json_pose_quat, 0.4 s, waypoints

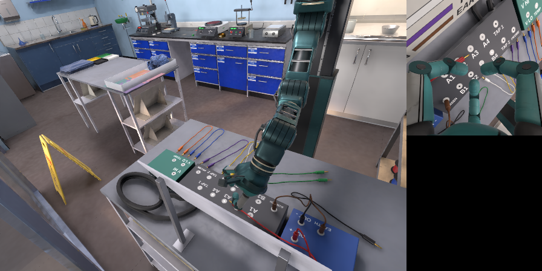R 696 9 972, -6 -51 -86, -91 -33 26, 24, tips 0 -20 136, 18 10 136, -18 10 136. Base. Camera 1043 224 1503, -59 -54 -60, -59 79 -12
{"arm": {"position": [0.696, 0.009, 0.972], "rotation": [0.239, 0.808, -0.525, 0.120], "gripper": 0.024, "thumb": [0.000, -0.020, 0.136], "index": [0.018, 0.010, 0.136], "middle": [-0.018, 0.010, 0.136]}, "base": [0.000, 0.000, 0.000]}

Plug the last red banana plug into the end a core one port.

{"arm": {"position": [0.694, 0.010, 0.892], "rotation": [0.242, 0.795, -0.544, 0.114], "index": [0.017, 0.010, 0.136], "middle": [-0.018, 0.011, 0.137]}}
